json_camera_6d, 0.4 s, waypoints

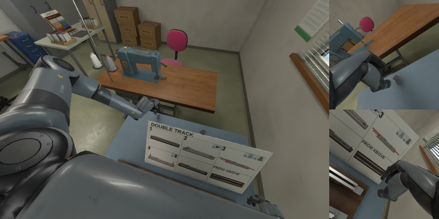R 369 422 458, 0 59 81, 30 -77 56, 29, tips 17 24 123, 26 69 125, 6 69 124, -13 40 67. L -59 7 801, 2 59 80, -21 79 -58, 29, tips 17 -24 123, 26 -70 125, 6 -70 124, -13 -40 66. Base. Camera 747, 0 -59 -81
{"right": {"position": [0.369, 0.422, 0.458], "rotation": [-0.955, -0.241, 0.175, 0.298, -0.774, 0.558], "gripper": 0.029, "thumb": [0.017, 0.024, 0.123], "index": [0.026, 0.069, 0.125], "middle": [0.006, 0.069, 0.124], "ring": [-0.013, 0.040, 0.067]}, "left": {"position": [-0.059, 0.007, 0.801], "rotation": [0.978, 0.155, -0.139, -0.207, 0.789, -0.579], "gripper": 0.029, "thumb": [0.017, -0.024, 0.123], "index": [0.026, -0.070, 0.125], "middle": [0.006, -0.070, 0.124], "ring": [-0.013, -0.040, 0.066]}, "base": [0.000, 0.000, 0.000]}

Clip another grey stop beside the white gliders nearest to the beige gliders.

{"right": {"position": [0.368, 0.421, 0.458], "rotation": [-0.955, -0.240, 0.176, 0.297, -0.775, 0.558], "gripper": 0.029, "thumb": [0.017, 0.024, 0.123], "index": [0.025, 0.070, 0.125], "middle": [0.006, 0.070, 0.124], "ring": [-0.013, 0.040, 0.066]}, "left": {"position": [-0.048, 0.039, 0.842], "rotation": [0.980, 0.161, -0.120, -0.201, 0.795, -0.572], "gripper": 0.029, "thumb": [0.017, -0.024, 0.123], "index": [0.025, -0.070, 0.125], "middle": [0.006, -0.069, 0.124], "ring": [-0.013, -0.040, 0.066]}, "base": [0.000, 0.000, 0.001]}
